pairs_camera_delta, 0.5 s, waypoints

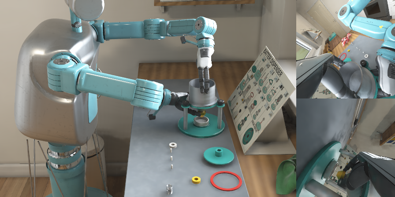R 205 51 1652, 83 51 -24, 48 -42 77, 15, tips 15 26 125, 15 67 126, 6 46 63. L 208 -56 1593, 4 90 44, 3 -44 90, 96, tips 14 10 123, 20 -104 125, 4 -100 125. Base. Camera 865, -3 -89 -45

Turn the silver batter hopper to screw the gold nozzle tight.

R: position x=+1 y=+0 z=-1 rotation rx=+0.4 ry=-0.2 rz=+0.1 grip=-15 thumb thumb_x=+2 thumb_y=+14 thumb_z=-3 index index_x=+1 index_y=-11 index_z=-3 middle middle_x=+0 middle_y=+0 middle_z=+0 | L: position x=+0 y=+3 z=+2 rotation rx=-0.8 ry=-35.1 rz=-16.9 thumb thumb_x=+1 thumb_y=+5 thumb_z=-1 index index_x=+0 index_y=-6 index_z=-3 middle middle_x=+0 middle_y=-6 middle_z=-1 | base forward=+0 left=+0 turn_left=+0.0
